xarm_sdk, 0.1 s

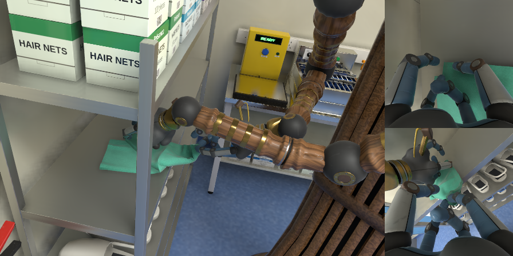R 325 -383 1004, 63 -63 -45, -32 32 -89, 0, tips 0 -45 179, 9 0 177, 0 -26 113, -10 0 178. L 458 -562 973, 14 -71 -69, -97 4 -25, 34, tips 0 26 179, 44 0 179, 0 -27 179, 26 0 114. Camera 857 203 1571, -54 -65 -54, -81 57 12
right.set_servo_cartesian([324.8, -383.3, 1004.4, -117.0, -0.1, -135.0])
right.set_gripper_position(0)
right.move_thumb(0.0, -44.6, 178.9)
right.move_index(9.2, -0.3, 177.5)
right.move_middle(0.0, -25.8, 113.2)
right.move_ring(-10.1, -0.4, 178.5)
left.set_servo_cartesian([458.3, -561.6, 973.2, -160.3, -43.1, -106.2])
left.set_gripper_position(146)
left.move_thumb(0.0, 26.1, 178.9)
left.move_index(44.5, 0.0, 178.6)
left.move_middle(-0.3, -27.2, 179.0)
left.move_ring(25.6, 0.0, 113.6)

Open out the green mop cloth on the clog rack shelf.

right.set_servo_cartesian([324.7, -383.4, 1004.4, -117.0, -0.1, -135.0])
right.move_thumb(0.0, -44.7, 178.9)
right.move_index(3.5, -0.2, 173.9)
right.move_middle(0.0, -25.6, 113.8)
right.move_ring(-5.4, -0.5, 175.9)
left.set_servo_cartesian([450.5, -565.2, 972.2, -159.0, -42.9, -107.0])
left.set_gripper_position(158)
left.move_thumb(0.0, 28.4, 179.9)
left.move_index(44.2, 0.0, 178.6)
left.move_middle(-0.3, -27.0, 179.1)
left.move_ring(25.4, 0.0, 113.6)
